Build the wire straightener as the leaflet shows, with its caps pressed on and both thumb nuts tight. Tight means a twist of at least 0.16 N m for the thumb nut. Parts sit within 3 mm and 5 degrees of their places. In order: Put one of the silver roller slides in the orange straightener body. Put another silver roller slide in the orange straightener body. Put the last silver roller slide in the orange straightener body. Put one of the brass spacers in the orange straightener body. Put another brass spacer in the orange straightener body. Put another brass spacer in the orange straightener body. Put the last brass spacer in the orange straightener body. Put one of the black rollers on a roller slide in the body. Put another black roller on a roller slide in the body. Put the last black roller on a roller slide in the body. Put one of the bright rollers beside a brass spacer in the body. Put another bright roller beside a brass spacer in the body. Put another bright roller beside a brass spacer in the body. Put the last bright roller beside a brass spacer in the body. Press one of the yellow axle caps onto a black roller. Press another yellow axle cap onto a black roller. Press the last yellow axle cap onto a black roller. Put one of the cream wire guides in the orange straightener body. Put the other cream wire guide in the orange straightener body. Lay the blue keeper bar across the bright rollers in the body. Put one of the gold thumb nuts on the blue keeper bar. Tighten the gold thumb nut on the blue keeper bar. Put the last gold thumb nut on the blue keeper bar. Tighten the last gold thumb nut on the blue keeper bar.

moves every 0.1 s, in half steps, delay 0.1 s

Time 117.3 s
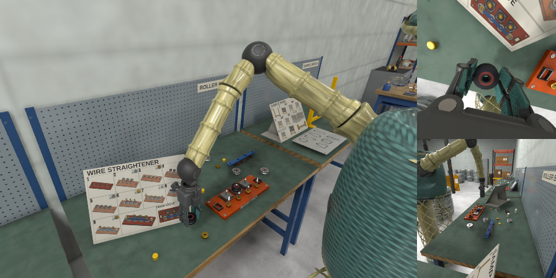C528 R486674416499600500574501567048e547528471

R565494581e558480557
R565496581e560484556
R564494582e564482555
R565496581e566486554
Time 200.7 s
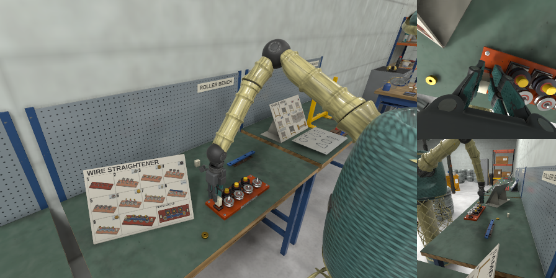C528 R511682452501600500574500567018e570528497

R502518499e489512498
R501512497e492508498
R500508500
hold
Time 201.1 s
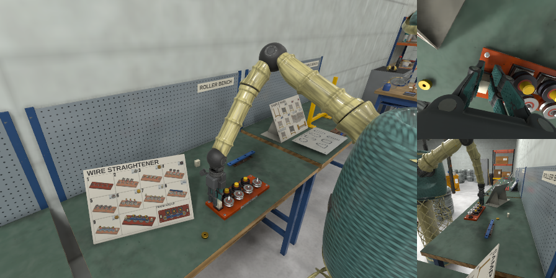C528 R511686453500600500574500567018e567531496

R500502500
hold
R500502500500500500510
R500502500500500500508
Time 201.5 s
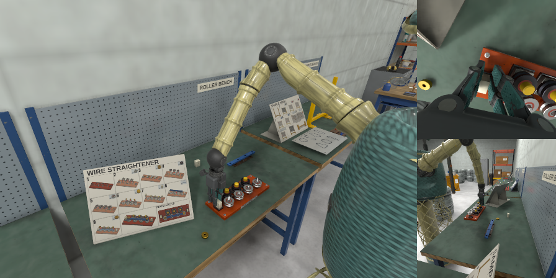C528 R511686453500600500574500567018e567532496

hold
hold
hold
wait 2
R499474498
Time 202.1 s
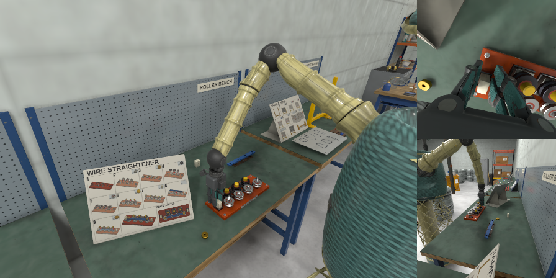C528 R511686453500600500574500567027e567532497

R498450504500498500500
R491448523500486500500e542480522
R486462546500474500513e548502538
R479482565500468500500e544520543
